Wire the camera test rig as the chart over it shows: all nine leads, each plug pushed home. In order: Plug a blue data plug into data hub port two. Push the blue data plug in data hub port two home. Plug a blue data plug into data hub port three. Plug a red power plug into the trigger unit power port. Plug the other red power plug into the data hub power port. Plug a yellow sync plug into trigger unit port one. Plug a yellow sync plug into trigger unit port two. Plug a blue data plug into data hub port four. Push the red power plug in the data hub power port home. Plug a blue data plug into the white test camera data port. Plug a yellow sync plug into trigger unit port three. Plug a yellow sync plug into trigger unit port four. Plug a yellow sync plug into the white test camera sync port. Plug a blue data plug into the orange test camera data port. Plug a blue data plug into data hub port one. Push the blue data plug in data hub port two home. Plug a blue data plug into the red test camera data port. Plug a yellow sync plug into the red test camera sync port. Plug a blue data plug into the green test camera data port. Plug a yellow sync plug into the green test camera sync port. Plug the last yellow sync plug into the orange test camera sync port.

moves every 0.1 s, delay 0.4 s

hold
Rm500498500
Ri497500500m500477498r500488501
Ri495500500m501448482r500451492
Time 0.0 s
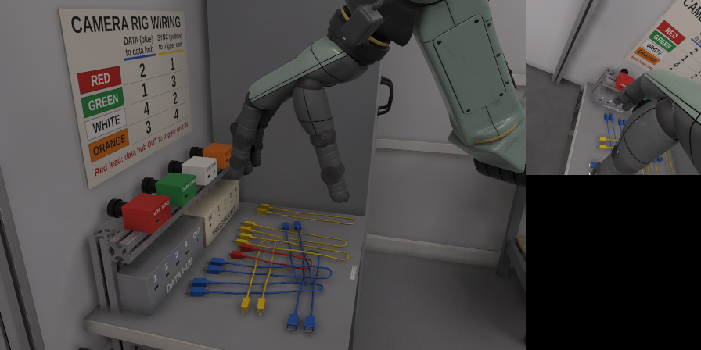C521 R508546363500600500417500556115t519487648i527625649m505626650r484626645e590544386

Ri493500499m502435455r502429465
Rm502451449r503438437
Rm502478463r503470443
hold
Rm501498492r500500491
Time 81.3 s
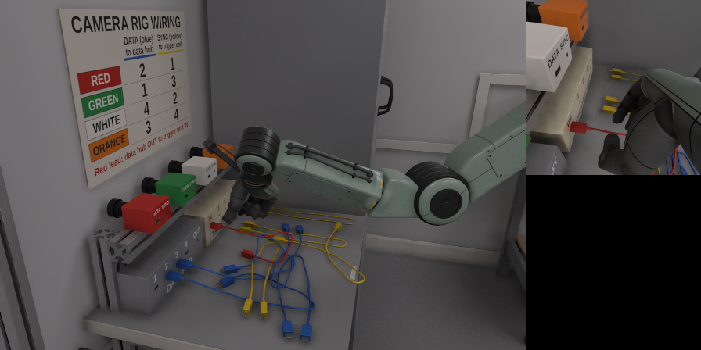C521 R486609458457589516551509586008t522537629i524576631m508552589r487548579e581579428

R501516497497501487500
R500509500497500491500
hold
R500499500499500499500
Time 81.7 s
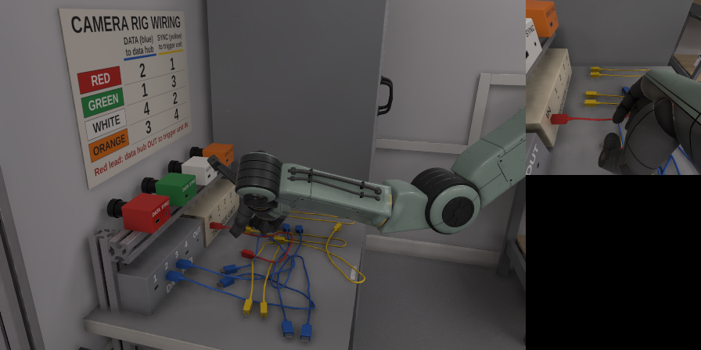C521 R491613450461587529562502578007t522537628i524576631m508552589r487549580e582580420

hold
hold
R501510504500498500500
R502518507500496500500
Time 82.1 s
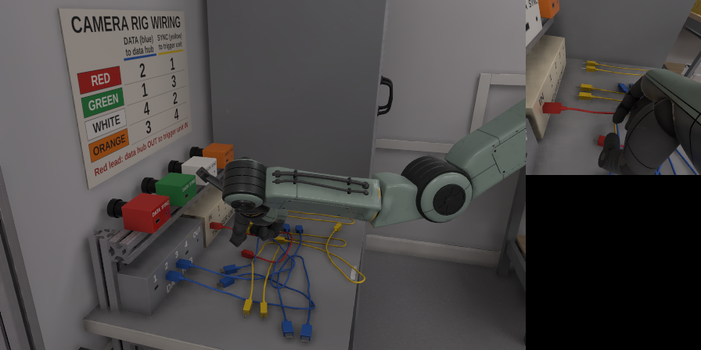C521 R492616450471592527563497578007t522537628i524576631m508552590r487549580e577574420

R502521505
R501520501500499500500
R501518500
R500514500
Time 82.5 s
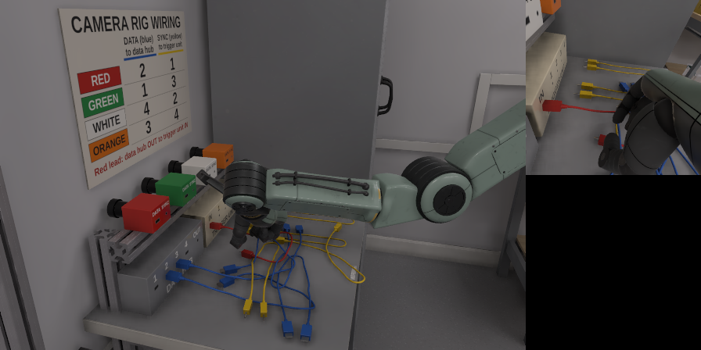C521 R492619451471592526561497579007t522537628i524576631m508552590r487549580e578574420

R501509499
R503506498
hold
hold
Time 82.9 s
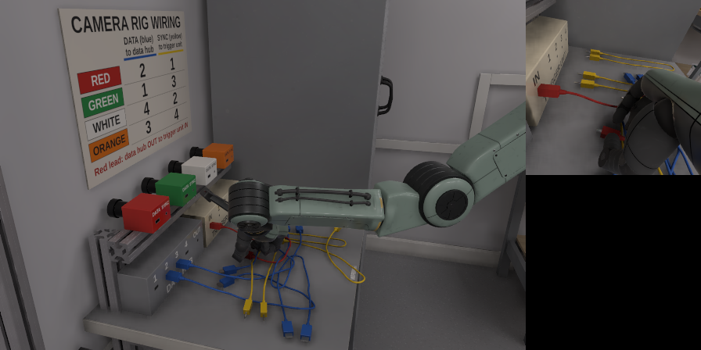C521 R492628451471592526560497580007t522537628i524576631m508552590r487549580e579577421

hold
Ri500498500
Rt500504500i501495500
hold
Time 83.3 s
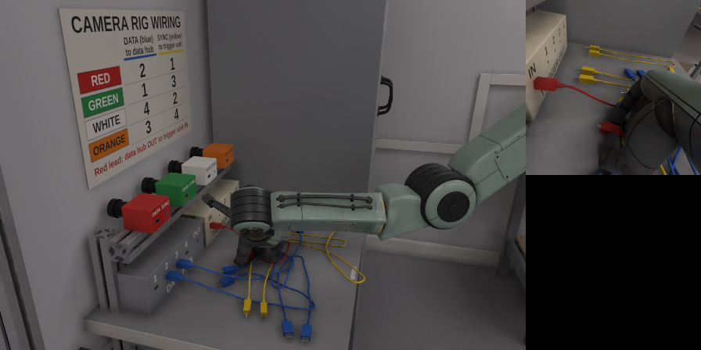C521 R493630451470592526560497580007t522537628i524576630m508552590r487549580e580578421

Ri501495500
Rt500502500i500495500
Rt500497500i500495500
Rt500502498i500496498m500500499r500500499
Rt501507497i502493496m500500496r500500496
Rt501512495i502490494
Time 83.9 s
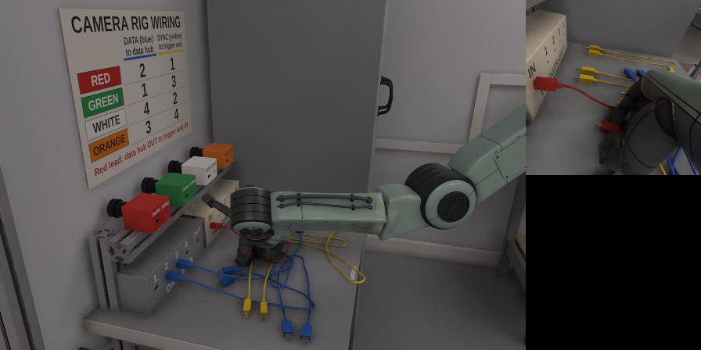C521 R493630451470592526560497580002t522541629i525571631m508552590r487549580e580578421

Rm500500496r500500496
Ri501491495m500500496r500500497
Rm500500496r500500497
Rm500500496r500500497
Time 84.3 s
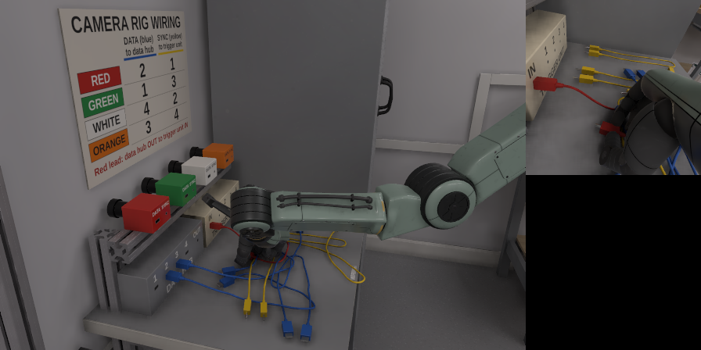C521 R493630451470592525560497580001t522540628i525568630m508552588r487549578e580578421

Rm500500496r500501497
R500499500
R500495500i502490495m500500496r500501497
R500489500
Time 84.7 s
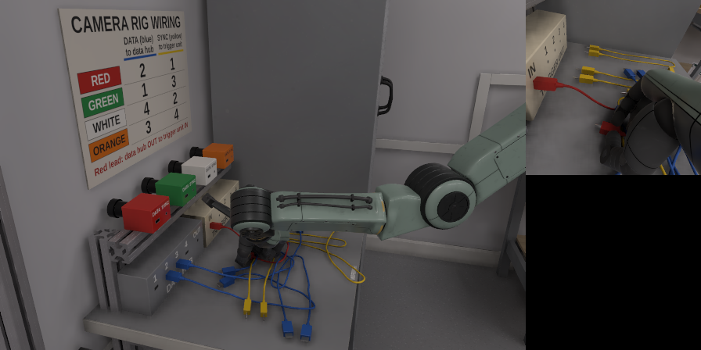C521 R493630451470592526560497580000t522541628i524568630m508552583r487549574e580578421

R500484500m500501497r500501497
R501482500
R500488500
R500496500
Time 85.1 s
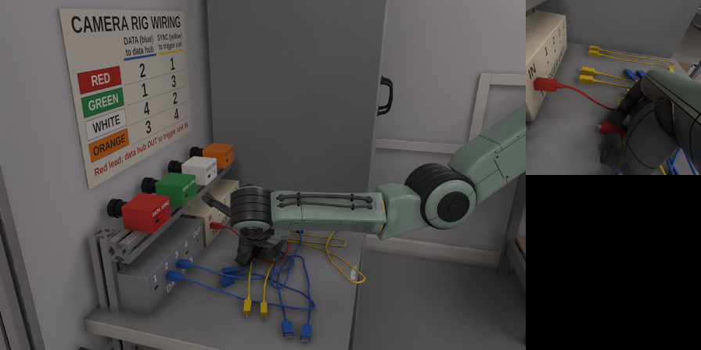C521 R493629451471592525560497580000t522541628i524568630m508552579r487550571e580578421

hold
hold
R488488498496494502500
R475478496493488505500
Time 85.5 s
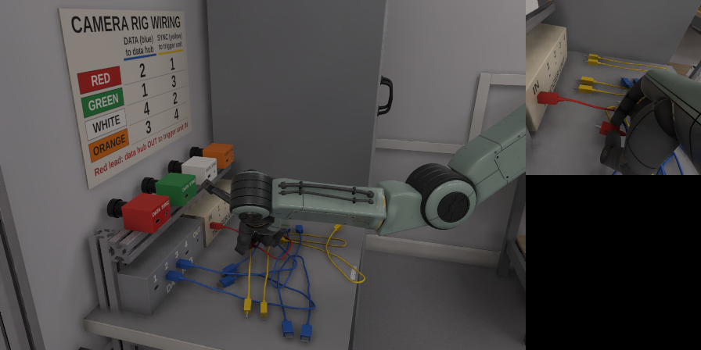C521 R493622451470592525560497580001t522541628i525568631m508553576r487551568e580578421

R471483496492486506500
R472494496493487506500
R475502498494490505500
R479508499496492504500
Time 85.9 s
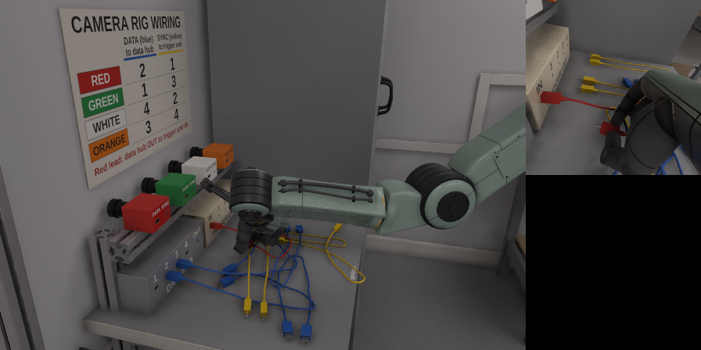C521 R491620450468592522557500583001t522541628i525568631m508553576r487551568e580577421

R484511501498495503500
R487510502
R493506502
hold
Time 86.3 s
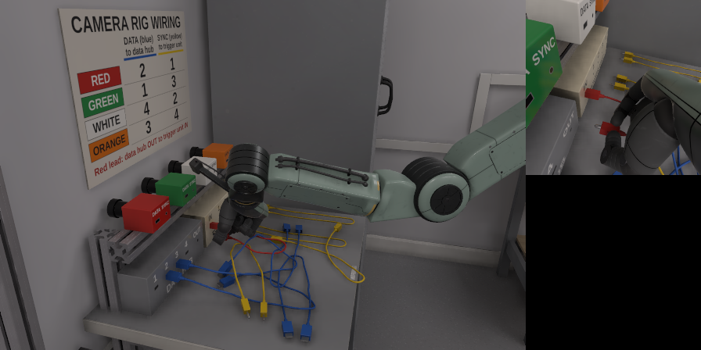C521 R478616448459591505540513591001t522541628i525568631m508553576r487551568e578575424

R500500500
hold
hold
R499500500499501500500
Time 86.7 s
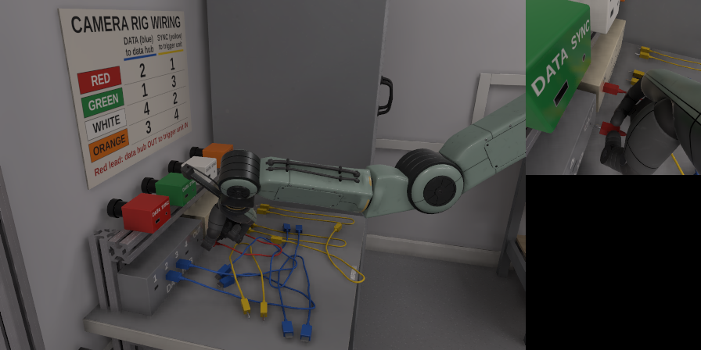C521 R472620449456590502536515592001t522541628i525568631m508553576r487551568e575572425

R497499501499502499500
R495499502500502499500
R495500502
R495500501
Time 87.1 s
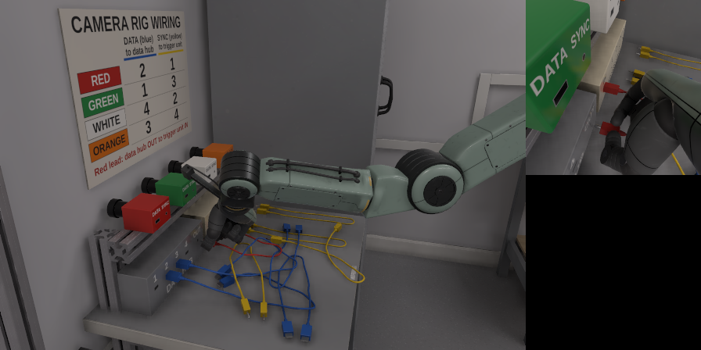C521 R472620449456590502536515592001t522541628i525568631m508553576r487551568e576572425

R496499501
R497499501
hold
hold
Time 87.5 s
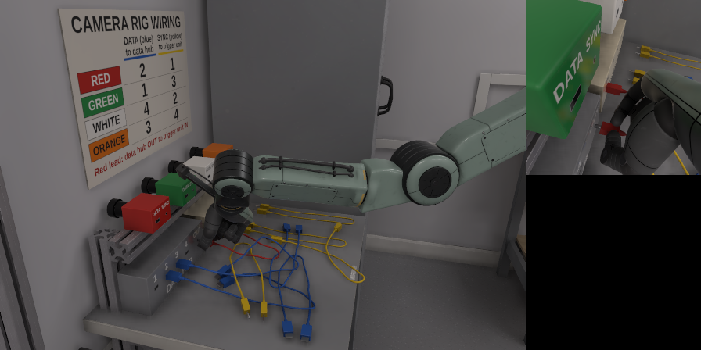C521 R470620449457590502538516591000t522541628i525568631m508553576r487551568e573567425

R497499501500500502500t503517493i503484491m500500501r500501501
R495498501501500503500t505524487i505478485
R494498501i505477484r500501500
R492499500500500501500t506524486i505476483m500501500
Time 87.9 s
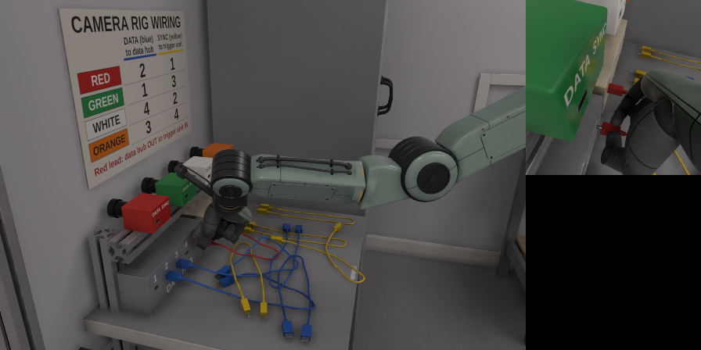C521 R470620449457590503538516591000t521541628i525568631m508553576r487551568e572566425

R491498500m500501499
R489497500
R488498500
R490499500
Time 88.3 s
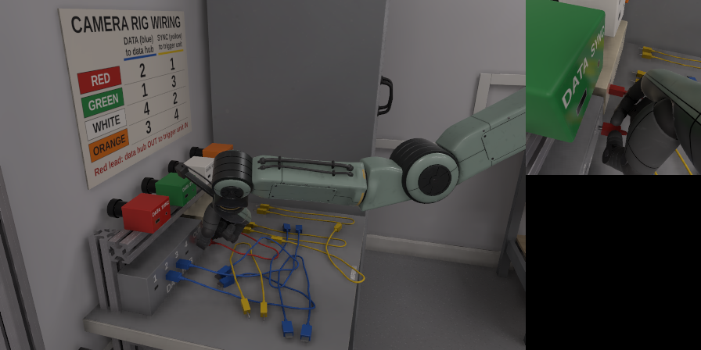C521 R469620449455589503538516591000t520543628i524569631m508553577r487552568e572567425

R491499500500499501500
hold
hold
hold
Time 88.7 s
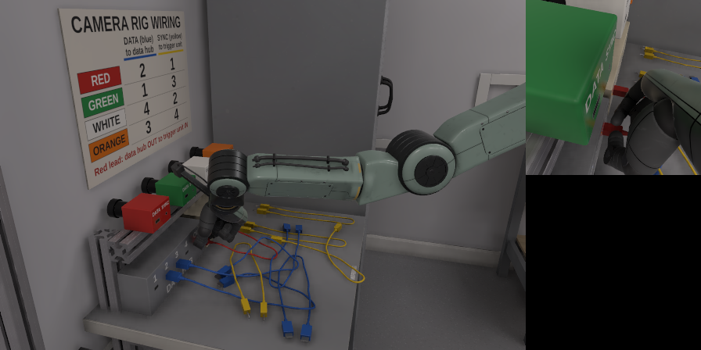C521 R467620450455589504538516591000t518543628i524569632m508554576r487552568e570562425

R496500500t504512494i503486492
R501501500t501500500i500499500
R502501501t500499500i500501500
R503501501
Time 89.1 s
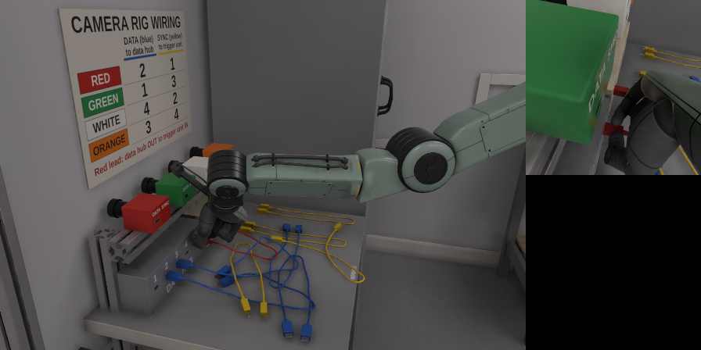C521 R467620450455589504538516591000t518543627i524570632m508554576r487552568e570562425

Rt500499500i500501500
R502500500t500499500i500502500
R502496500t500495500i499505499m500500501r500500501
R503492501t502494501i499506499m500499506r500498505
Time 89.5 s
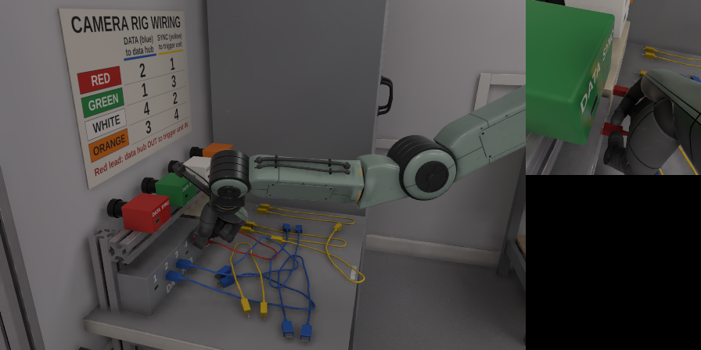C521 R467620450454589503538516591001t518542628i524570632m508554576r487552568e571565425

R507489500t503495500i499504499m500499507r500497508
R513487499501499500500t503499501i500501500m500500507r500497508
R517488498502495498500t502502500m500500507r500499506
R519491498504489496500m500499506r500500504
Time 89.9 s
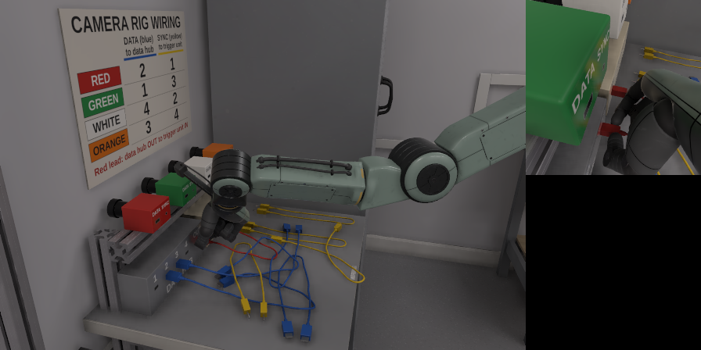C521 R468619450454589503538516591005t518540628i524572632m508554576r487552568e572567425

R518495499507482494500t501501500m500500503
R516498500509476492500m500500502r500500502
R513499500510473491500m500500502
R513499501510472491500
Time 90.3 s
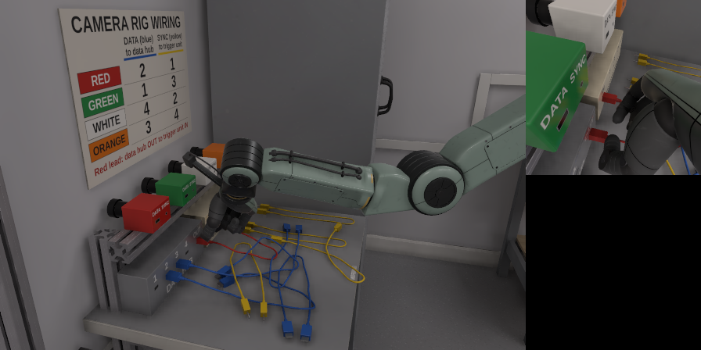C521 R473614449455589503534515593010t521536629i523576631m508553584r487548577e577574425

R513500501508471491500
R513500501507470491500
R513499501506470491500
R513500500505470491500
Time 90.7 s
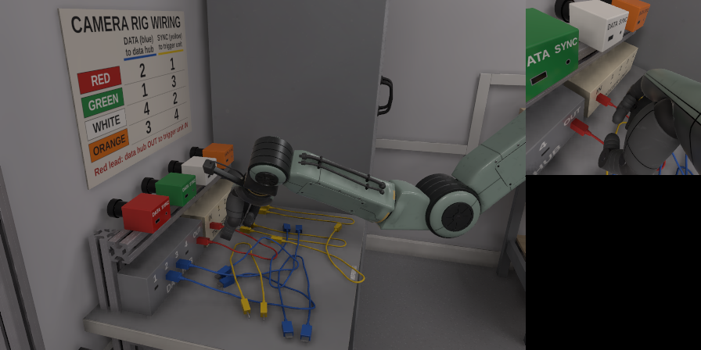C521 R481612449465594500502501600008t522537629i524576631m508553588r487549580e587586426

R513500501503470492500
R513500501502470492500
R513500501502470492500
R512500501501472493500
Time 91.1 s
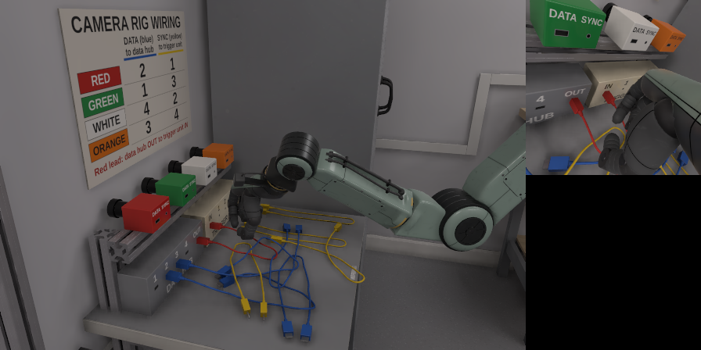C521 R487612449479598498457492590008t522537629i524576631m508553590r487549580e595594429

R508500501500483496500
R502500500499494498500
R500500499
hold
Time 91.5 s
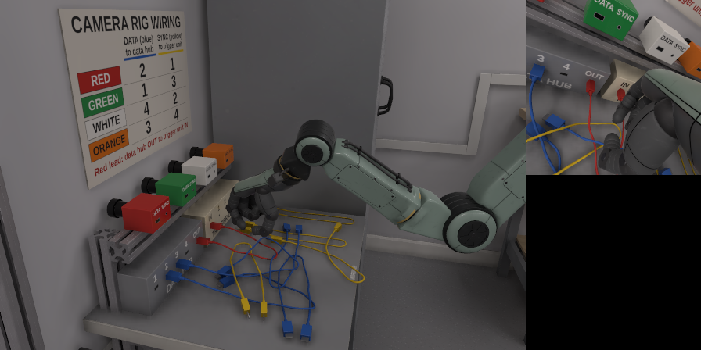C521 R494612449493600496420497560008t522537629i524576631m508553590r487549580e600598435

R500502501t500501500i500498500
R498511504i500498499
R495520505t501507497i502492496m500500498r500500498
R495523504t500502500i500499500m499500500r500499500
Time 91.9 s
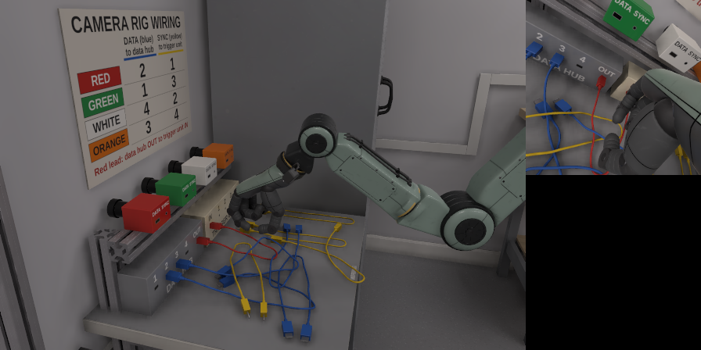C521 R496612449498600495411500546008t522537629i524576631m508553590r487549580e601598437

R497521503t500503498i500496498m500500499r500500499
R499519501t501508497i501492497m500500497r500500497
R500516500t500497501i500501501m500500501r500500501
R501510500t499497502i499504502
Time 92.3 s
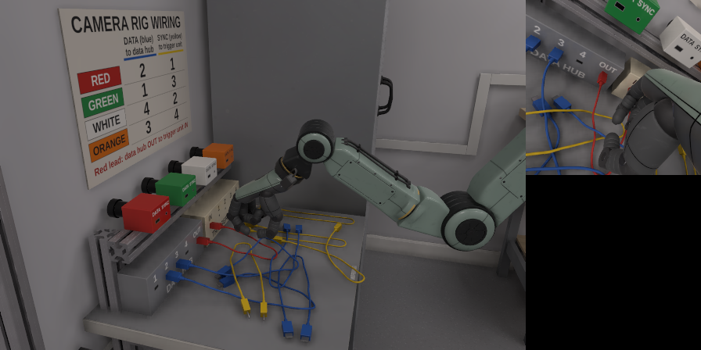C521 R495617451498600495411501547005t522539628i524573630m508553589r487549580e601599437

R500503500
hold
hold
Rt500503500i500499500
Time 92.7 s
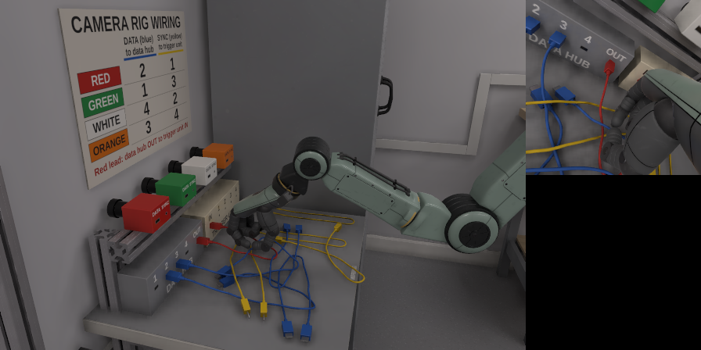C521 R494626451498600495412501547000t523545626i525566627m508552587r487548577e604600437

Rt500506500i500496500
hold
Ri500495500
Rt500503500i500495500
hold
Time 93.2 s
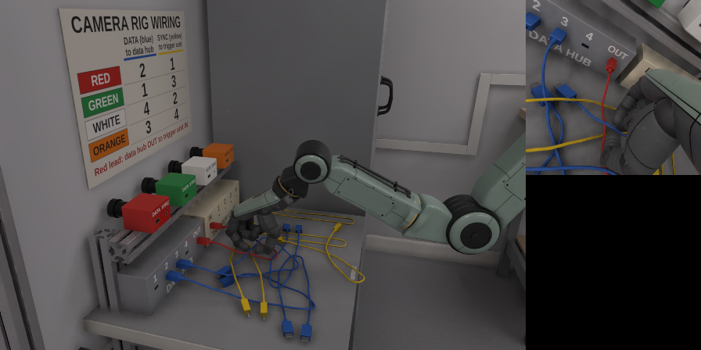C521 R494626451498600495412500547003t522540628i524573630m508553590r487548580e604601437

Rt501503500i501495500
Rt501504500i501495500
Ri501495499
Rt500501499i500498499
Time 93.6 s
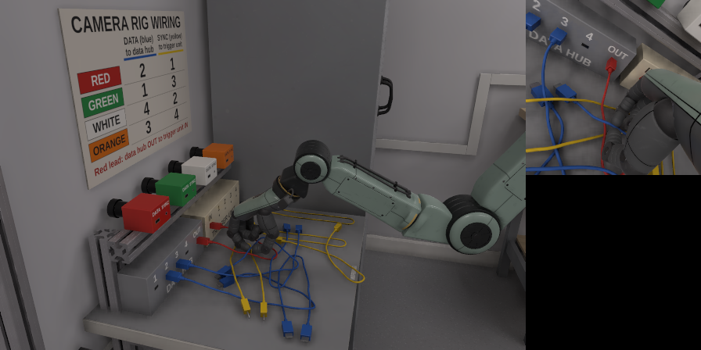C521 R494626451498600495412500547000t522546628i524568631m508552590r487548580e604601437

Rt501511494i502489494m500500498r500501498
Rt503520487i504481487m500500496r500500496
Rt504526483i505476482
Rm500500496r500500496
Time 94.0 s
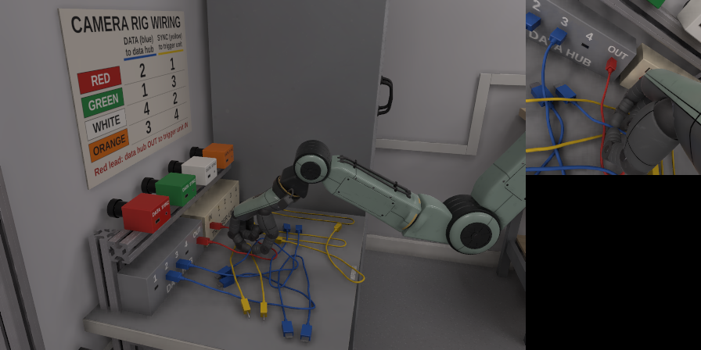C521 R494626451498600495412500547000t522547630i525565632m508552590r487548580e604601437

R501500500i504480486m500500496r500500497
R504502502r500500497
R507504504m500500496r500500497
R510504506m500500496r500501497
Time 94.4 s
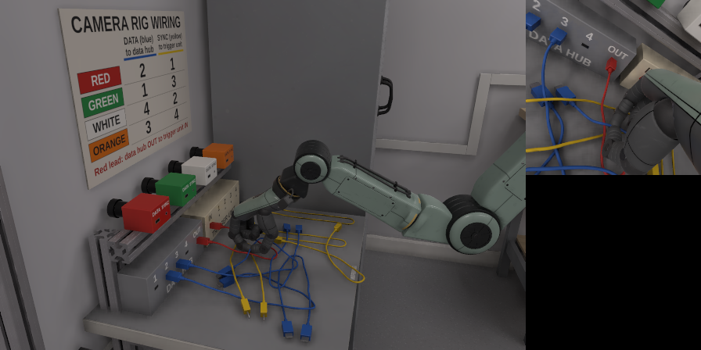C521 R494626451498600495412500547000t523550628i526561629m508552586r487548577e604601437

R513503507r500501497
R514501507m500500497r500501497
R513501507m500501497r500501497
R508501504
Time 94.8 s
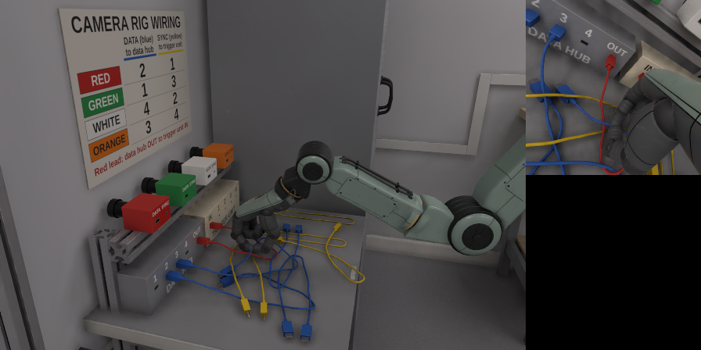C521 R496627452498600495412500547000t522550627i526561629m508553582r487548573e606602438

Rm500501498r500501498
R500500500r500502499
hold
hold
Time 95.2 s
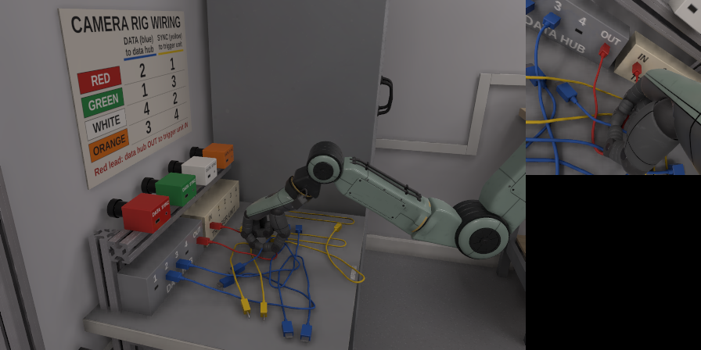C521 R501628455497600495412500547000t522550628i526562629m508553578r487550569e611604439

R498489497
R496479494
R496475492
R497475492
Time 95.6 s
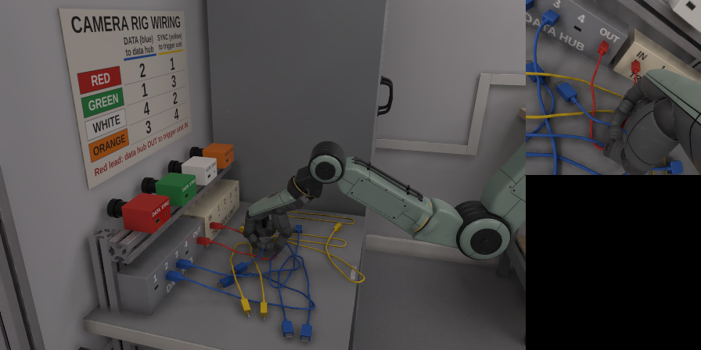C521 R502628456498600495412500547000t522550628i526561629m508554576r487552567e611605439

R497474492
R497473491500500500500
R498473490
R498474491
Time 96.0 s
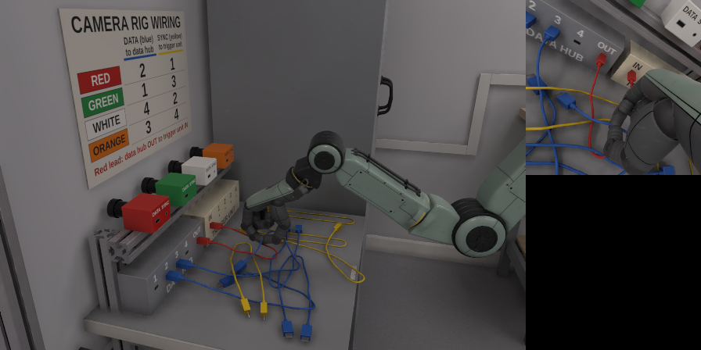C521 R501621453498600495412500547000t522550628i526561629m508554576r487552567e608603438

R499485495
R500495498
hold
hold
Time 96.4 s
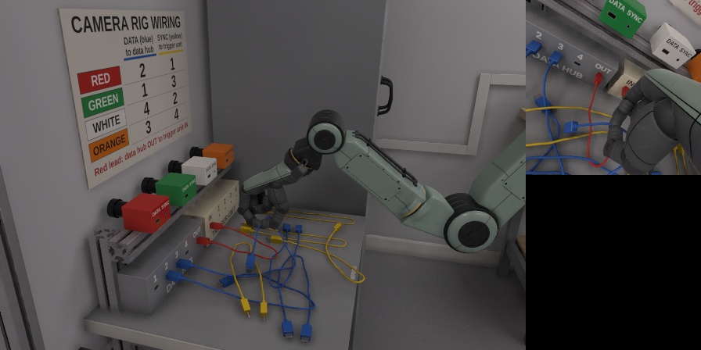C521 R500609449497600495412500547000t522550628i526561629m508554576r487552567e602599437

hold
hold
hold
hold
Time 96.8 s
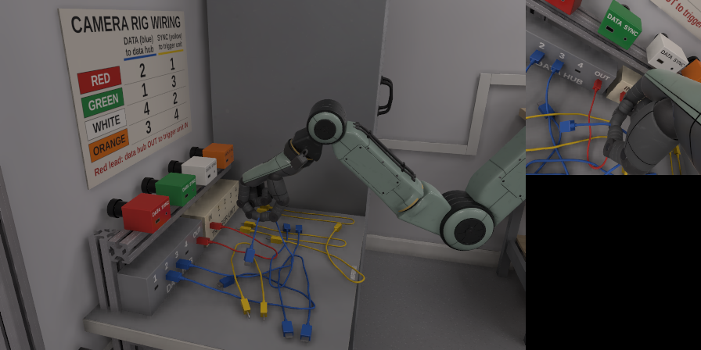C521 R499605448497600495412500547000t522550628i526561629m508554576r487552567e600598436

hold
hold
hold
hold
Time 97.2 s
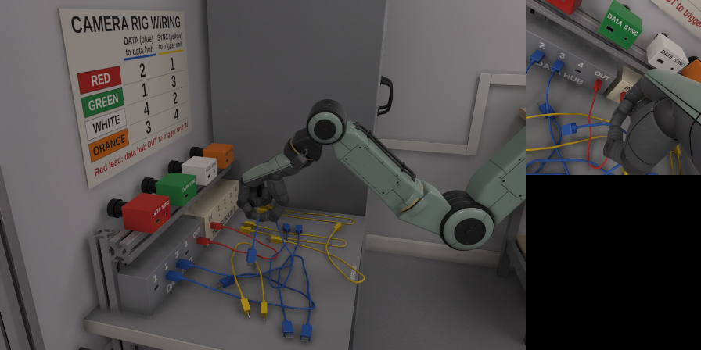C521 R499605448498600495412500547000t522550628i526561629m508554576r487552567e600598436

hold
R516500495500495500500
R531501490500491500500
R536503488500489500500
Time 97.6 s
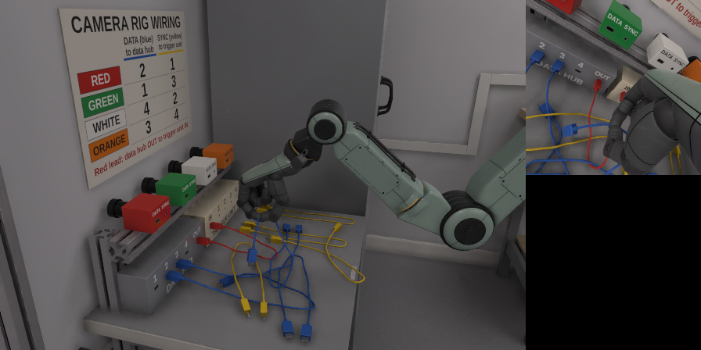C521 R499605448498600495412500547000t522550628i526561629m508554576r487552567e600598436

R535504489500489500500
R534506491500490499500
R532508493500490499500
R530509495499491499500
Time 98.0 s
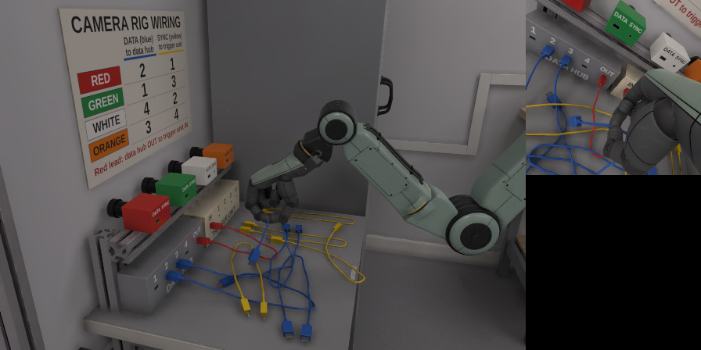C521 R506605446498600495409500540000t522550628i526561629m508554576r487552567e605601436

R529511496499492499500
R524513497500493499500
R518515500500494499500
R512517503
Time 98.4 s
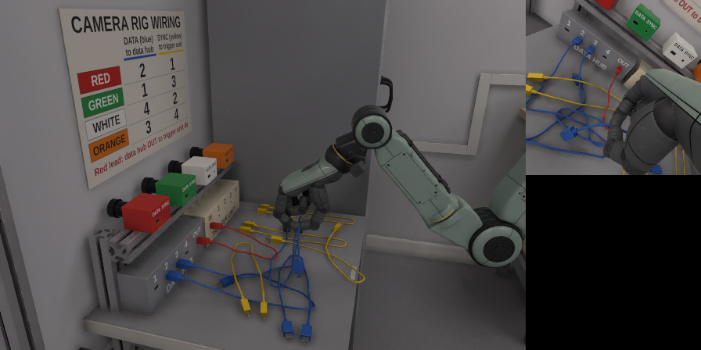C521 R521608441498600495403499525000t522550628i526561629m508554576r487552567e617608436

R506518505
R503519506
R502519506
R502517504
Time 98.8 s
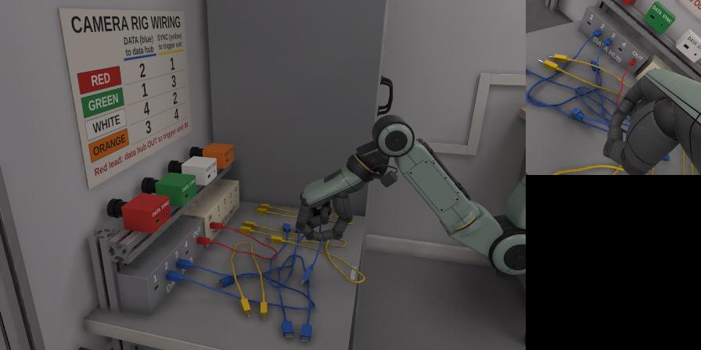C521 R532613440499600495401500514000t522550628i526561629m508554576r487552567e628612436

R501515503
R501515503
R501514503
R501508502
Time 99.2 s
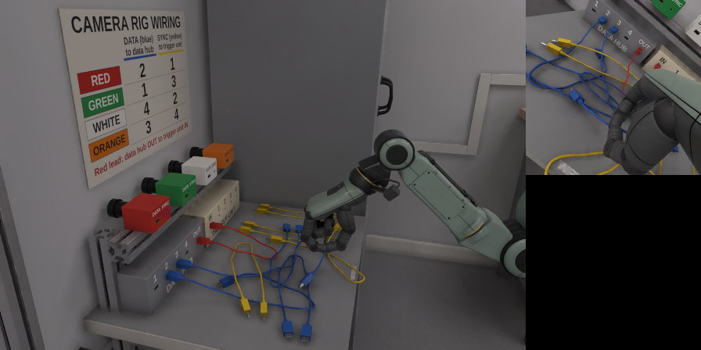C521 R534622443500600495401500514000t522550628i526561629m508554576r487552567e635614436

hold
hold
hold
R502490498
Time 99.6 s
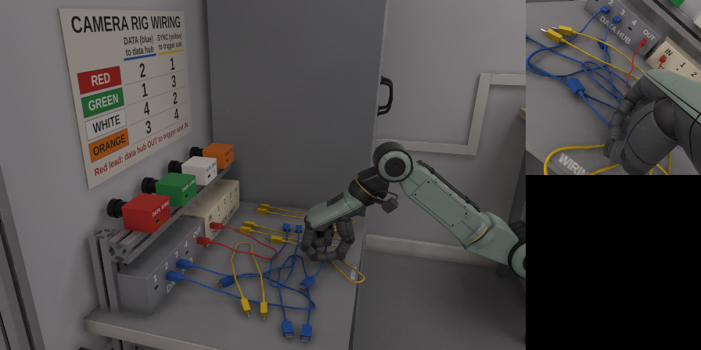C521 R534628444500600495401500514000t522550628i526561629m508554576r487552567e638615436

R505480496500499500500
R507480495500496500500
R508486495500493500500
R508492495500489500500
